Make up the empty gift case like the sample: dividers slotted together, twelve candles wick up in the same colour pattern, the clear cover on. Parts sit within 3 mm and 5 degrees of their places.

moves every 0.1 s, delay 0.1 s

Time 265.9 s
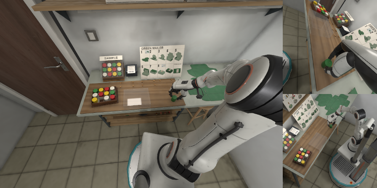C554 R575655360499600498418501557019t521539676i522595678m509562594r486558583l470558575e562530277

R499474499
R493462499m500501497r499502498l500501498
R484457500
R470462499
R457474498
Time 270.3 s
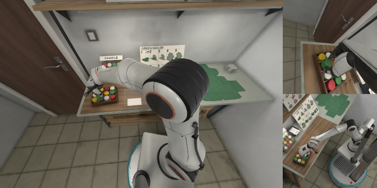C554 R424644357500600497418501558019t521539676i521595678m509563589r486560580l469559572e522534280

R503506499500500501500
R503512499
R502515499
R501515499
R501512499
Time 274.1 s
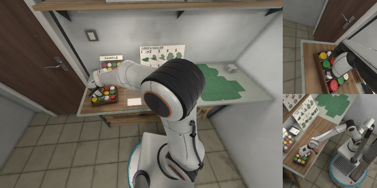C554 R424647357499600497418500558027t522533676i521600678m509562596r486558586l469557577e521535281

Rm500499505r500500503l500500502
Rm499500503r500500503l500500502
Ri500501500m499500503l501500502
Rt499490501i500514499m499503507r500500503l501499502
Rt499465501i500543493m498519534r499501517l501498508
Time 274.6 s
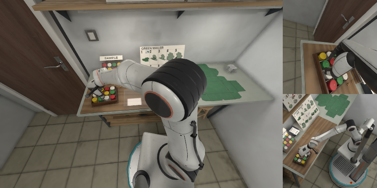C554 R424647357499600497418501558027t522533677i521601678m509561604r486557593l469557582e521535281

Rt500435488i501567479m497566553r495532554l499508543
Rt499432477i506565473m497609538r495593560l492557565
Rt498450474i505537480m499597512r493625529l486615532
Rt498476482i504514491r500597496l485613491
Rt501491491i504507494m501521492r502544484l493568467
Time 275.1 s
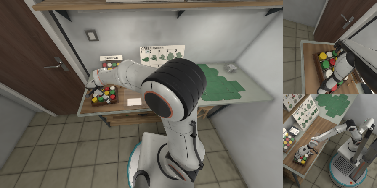C554 R424647357499600497418501557137t520457659i526677653m505662658r480640660l462610650e521535281

Rt502496495m500510495r503511493l499520480
R503499499t502501500i502499503m500502502r501498503l504496505
R513499500500504500500t501509505i501490511m500493509r500491510l505489513
R526499501500509500500t500511511i500488512m500489512r500488512l504489512
R536499501500514500500t500512511i500488511m500488512r500488512
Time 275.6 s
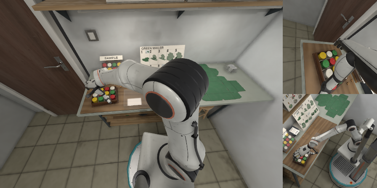C554 R426647357499600497419501559137t522450652i530680653m506681654r482681649l458671627e522534280

R541499502501516500500t500510508i500494505m500494505r500494505
R546499503501517499500t500503503i500496504m500495504r500495504
R547499503500517499500t500501500i500498501r500498501
R547500503500516499500
R547500503500516498500t500501500
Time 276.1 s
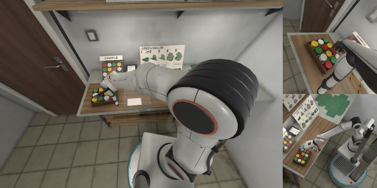C554 R448647358497600498440500580137t522463663i530668664m506669665r482669660l460665632e533529272

R548499503500517498500
R548499502500517498500
R548499502500517498500t499498499
R547499503500517498500t500501500
R545500503500516498500t500501500
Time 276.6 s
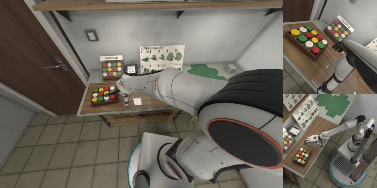C554 R473647359496600499468500595137t522464663i530667664m506668666r482669660l460665632e543527263

R539501502500514498500
R531501502500511498500
R521500502500508498500
R511500501
R505500500500502499500
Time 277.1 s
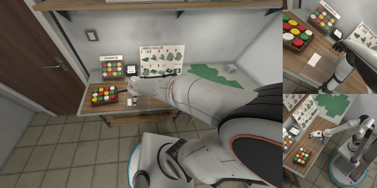C554 R491647361497600499491501600137t521465663i530667664m506668666r482669660l460665632e547526257

hold
hold
hold
R500511499
R500523499500500499500
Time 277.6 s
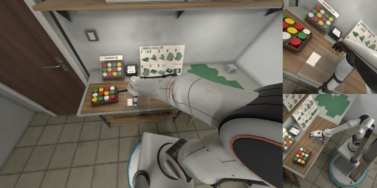C554 R492648361498600499493501600137t521465663i530667664m506668666r482669660l460665632e547526257

R501525499
R501520499
R501511499
hold
hold
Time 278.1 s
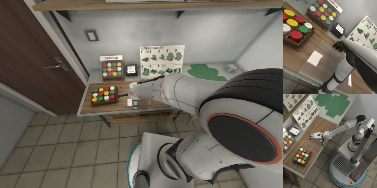C554 R492658360499600499493501600137t521465663i530667664m506668666r482669660l460665632e543527264

Rt500503502i500498502m500497502r500497502l500496503
Rt500508505i500492506m500491506r500492506l500491508
Rt500512508i500489509m500488509r500488509l500488509
Rt500504503i500488508m500488508r500489508l500490508
Rt501495497i500500499m500488507r500488507l500490507
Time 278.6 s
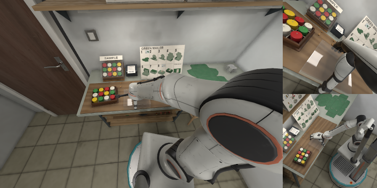C554 R492658360499600499493501600137t521469666i530663669m506660671r482662666l460657639e543527264

Rt501495496i500496501m500497501l500495503
Rt500504500i500491504m500500499l500498502
Rt499508503i500490505r500499500l500499501
Rt499506502m500500499r500498500l500498501
Rt500504502i500490505m500498501r500497501l500498501
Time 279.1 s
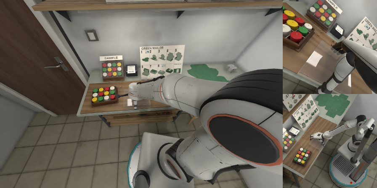C554 R492658361499600500493500600137t522468665i530659672m506654675r482652672l460650644e543527264

Rt500504501i500489504m500497501r500497501
Ri500488505
Rt499505502i500486505r500497501
hold
R501501499t498505501i499485505m500497500r500496501
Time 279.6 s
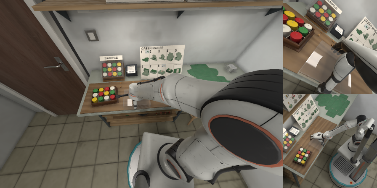C554 R492657361499600500493499600137t523471666i530660672m506653675r482652672l460649644e543527263

R501499499
R502497500t498506502m500497501r500496501
R502493500
R501485500t496506502i500485505m500496501r501495501l500498501
R500475500
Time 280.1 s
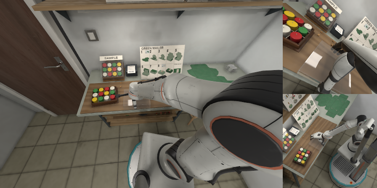C554 R492656360499600499493501600137t523471667i530658672m506652676r482651672l460649644e544527262

R495464501
R488459502
R474464504500498500500
R461475506
R453487506500498500500
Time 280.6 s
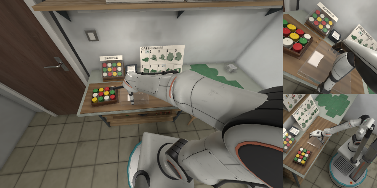C554 R486639362498600500492500600137t523471667i530657672m506651676r482650672l460648645e547526257

R449494506500497500500
R448498506500497501500
R449499507500497501500
R449499507501497501500
R448499507501497501500t496506502l500498501
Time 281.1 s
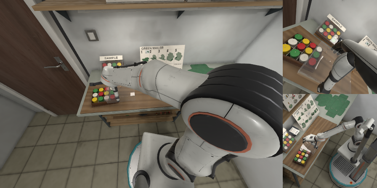C554 R459636366499600499488501599137t522471667i530657672m506651676r482650672l460648645e535528269

R449498506501497502500
R450498506501497502500
R454501505501497501500
R457505504
R472510502501499502500
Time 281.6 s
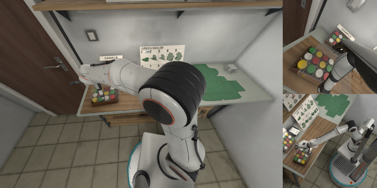C554 R431637369499600499483500599137t522471667i530656673m506651676r482650672l460648645e518535279

R487511501501499502500
R497507500
Rt497506501i499488504l500497502
R501499499
hold
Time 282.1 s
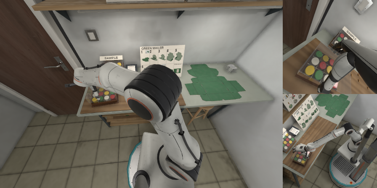C554 R423642370498600500482500598137t522471667i530656673m506651676r482650672l460648645e512539282

hold
hold
R498499502498499498500
R496502504496498495500m501496501r500495502
R496505504
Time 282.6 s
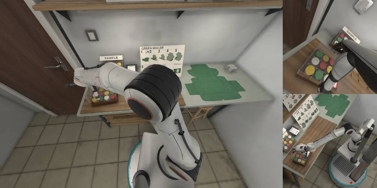C554 R422642371499600499481501598137t522472667i529657672m506651676r482650672l460648645e511539283

R498506501498499498500
R500504499r500493502
R502503499
R504501498
R505500497
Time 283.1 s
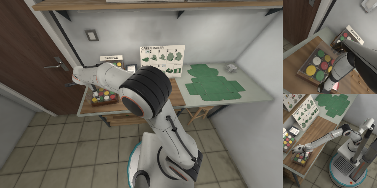C554 R421646371503600495480505598137t523472667i529657672m506651676r482650673l460647645e508542285

R505499496
R504500496501500501500
R503502497502500502500
R503503497503500503500
R503503497502500503500t494506501i501487505l501497501
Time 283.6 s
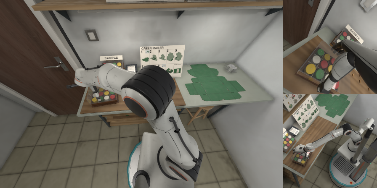C554 R423647370501600497480503598137t523472667i529657672m506651676r482650673l460647646e510541284

R503503497502500503500
R502507498502500502500
R501510499501500502500
R500512499
R501512499500500500500
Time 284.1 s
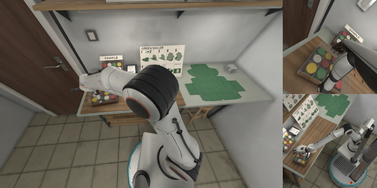C554 R423651370496600501480498598137t523472667i530658672m506651676r482650673l461647645e511540283

R501507499
R500502499
hold
hold
R501498499
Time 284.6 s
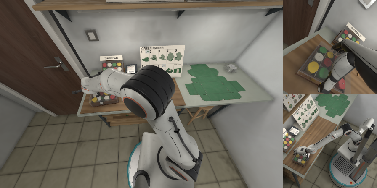C554 R423655370496600502480498598137t522472667i530657673m506651676r482650673l461647645e509541284

hold
R501499499t496505502i500490503m500497500r501495501l500498501
Rt499501501i500497501m500499500r500498500l500499500
Rt500499500i500501500m500501500r500501500l500501500
Rt500500499i500502499m500502499r500502499l500502499
Rt501499499i500501499m500502499r500502499l500502499
Rt499498498i500501499m500502498r500502498l500502498
Rt498495497i500507495m500507495r500507496l500507495
Rt496492495i500510491m500514490r500515489l500513490
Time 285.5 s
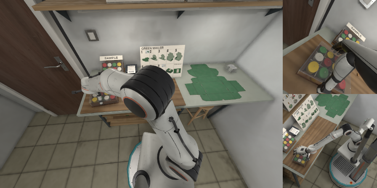C554 R423655370496600501480498598137t524468665i530661671m506654675r482653671l461650643e509541284

Rt495491495i500507494m500512492r500513491l499513490
Rt498494497i500502498m500508495l499509493
Rt502500500r500504497
Rt503505502
hold
Rt501503502
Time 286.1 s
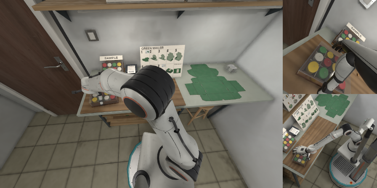C554 R423655370496600501480498598137t520463662i530668665m506668666r482669660l460665632e509541284

Rt502502501
R501497499
R501487499
R501476498
R501466493
R500461488
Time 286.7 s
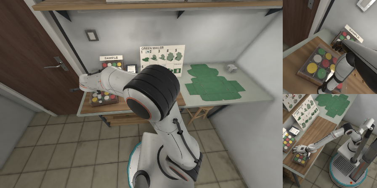C554 R423648369496600502480498598137t522465664i530667665m506668666r482669660l460665632e511540283

R498457483
R497456480
R497463483
R498473488
R499485493
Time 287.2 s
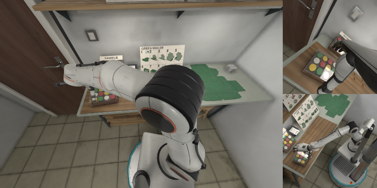C554 R422627361496600502480497598137t522465664i530667665m506668666r482669660l460665632e518534275

hold
hold
hold
hold
hold
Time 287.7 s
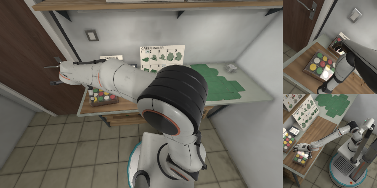C554 R421625360496600501480498598137t522465664i530667665m506668666r482669660l460665632e519533274

hold
hold
hold
hold
hold
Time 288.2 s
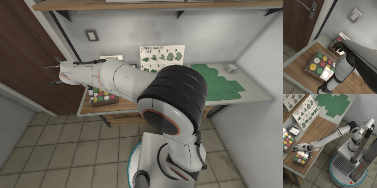C554 R421625360496600501480498598137t522465664i530667665m506668666r482669660l460665632e519533274

done
